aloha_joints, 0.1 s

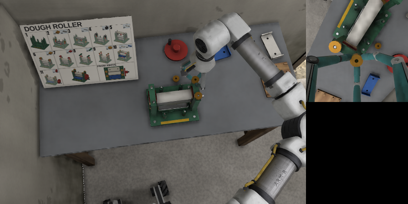R joints 82 66 -74 88 -94 97 -151, 532 -387 192, 0 0 -100, 99 -14 0, 22, tips 0 -19 198, 15 8 198, -13 8 198. Torso joints 374. Base. Camera 182 -110 1179, 30 -9 -95, -30 -95 0
[1.432, 1.152, -1.283, 1.537, -1.648, 1.700, -2.630, 0.12, 0.000, -0.019, 0.198, 0.015, 0.008, 0.198, -0.013, 0.008, 0.198, 0.374, 0.000, 0.000, 0.000]

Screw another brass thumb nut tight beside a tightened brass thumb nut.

[1.440, 1.152, -1.299, 1.534, -1.647, 1.694, -2.740, 0.11, 0.000, 0.008, 0.188, -0.015, -0.013, 0.183, 0.015, -0.014, 0.182, 0.376, 0.000, 0.000, 0.000]
